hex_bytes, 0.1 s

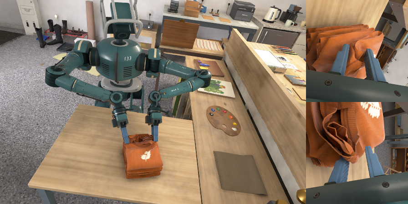R -41 707 601, 33 61 -72, 12 -79 -61, 30. L 93 709 628, 8 61 -79, 13 -79 -60, 30. Base. Camera 802, 7 61 79, 99 -12 0

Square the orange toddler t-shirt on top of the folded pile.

8017E57E6800800800B957FD7E77DE800800800BAD800800800
